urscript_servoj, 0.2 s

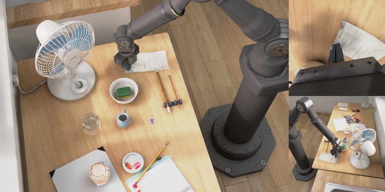R joints 17 54 79 0 46 38, 587 -170 17, 0 0 -100, -82 -58 0, 2. Camera 730 806 1511, -11 -48 -87, -97 23 -1
servoj([0.2911, 0.9506, 1.3859, -0.0040, 0.8066, 0.6663])
rq_move(251)

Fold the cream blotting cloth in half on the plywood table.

servoj([0.2911, 0.9506, 1.3859, -0.0040, 0.8066, 0.6672])
rq_move(207)
